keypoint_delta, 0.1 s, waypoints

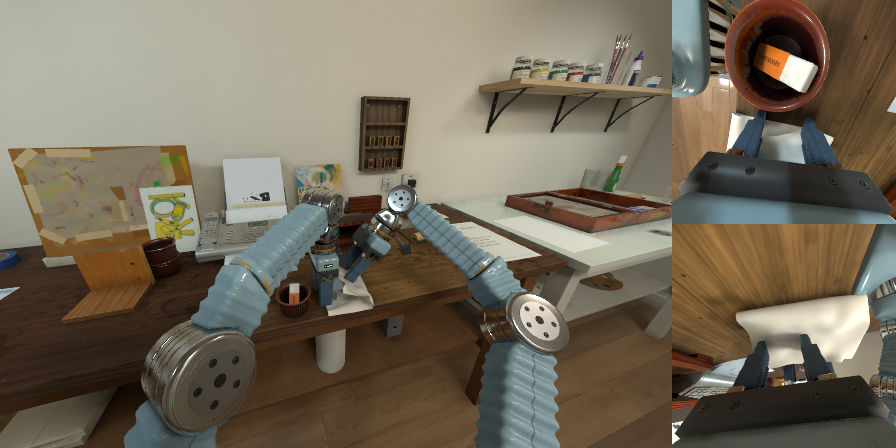R 32 343 489, -59 80 -13, 22 0 -98, 45. L -34 376 444, -3 100 -1, -31 0 95, 51. Camera 390, 0 40 92, 100 0 0

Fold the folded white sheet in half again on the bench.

R495525498498501504500501495 L501503501499501499499501499
